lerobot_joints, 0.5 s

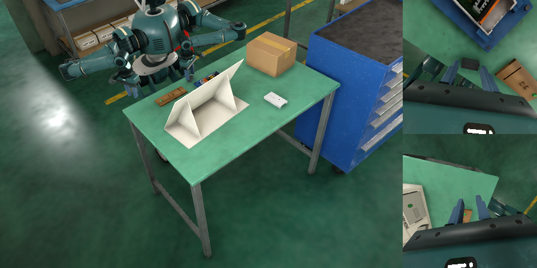R joints 109 87 -90 131 -76 104 -69, 301 -342 942, 0 0 -100, -91 -42 0, 28. L joints 85 21 -90 134 -95 92 -39, 245 37 837, 0 0 -100, 46 -89 0, 49. Torso joints 288. Base. Camera 1579 -762 1943, -59 37 -72, 60 79 -9
{"right_j1.pos": 109.2, "right_j2.pos": 86.6, "right_j3.pos": -89.9, "right_j4.pos": 131.0, "right_j5.pos": -76.2, "right_j6.pos": 103.8, "right_j7.pos": -68.9, "right_grip.pos": 25, "left_j1.pos": 84.7, "left_j2.pos": 20.6, "left_j3.pos": -89.8, "left_j4.pos": 134.1, "left_j5.pos": -94.7, "left_j6.pos": 92.4, "left_j7.pos": -39.5, "left_grip.pos": 44, "t1.pos": 287.7, "forward.pos": 0.0, "left.pos": 0.0, "turn_left.pos": 0.0}

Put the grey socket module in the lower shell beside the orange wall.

{"right_j1.pos": 109.2, "right_j2.pos": 86.6, "right_j3.pos": -89.9, "right_j4.pos": 131.0, "right_j5.pos": -76.2, "right_j6.pos": 103.8, "right_j7.pos": -68.9, "right_grip.pos": 25, "left_j1.pos": 83.6, "left_j2.pos": 20.6, "left_j3.pos": -91.3, "left_j4.pos": 134.0, "left_j5.pos": -96.8, "left_j6.pos": 91.7, "left_j7.pos": -39.6, "left_grip.pos": 44, "t1.pos": 287.7, "forward.pos": -0.2, "left.pos": 0.0, "turn_left.pos": 0.0}
